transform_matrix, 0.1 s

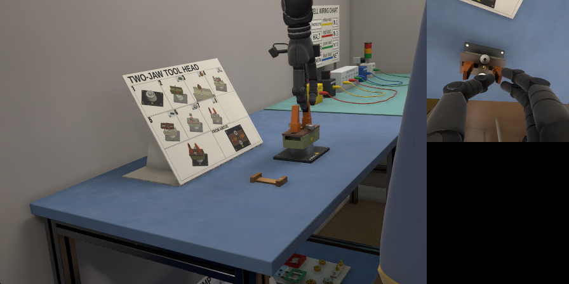R 791 -301 1009, 8 -16 -98, 55 -82 18, 11, tips 0 -18 176, 15 16 178, -15 17 177. Camera -172 577 1233, 83 -50 -25, -53 -85 -7
matrix: 0.833 0.547 0.083 0.791 0.553 -0.818 -0.156 -0.301 -0.017 0.176 -0.984 1.009; gripper: 0.011; thumb: 0.000 -0.018 0.176; index: 0.015 0.016 0.178; middle: -0.015 0.017 0.177

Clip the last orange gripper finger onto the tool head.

matrix: 0.833 0.548 0.082 0.791 0.554 -0.818 -0.156 -0.300 -0.018 0.175 -0.984 1.022; gripper: 0.012; index: 0.015 0.017 0.178; middle: -0.015 0.016 0.177
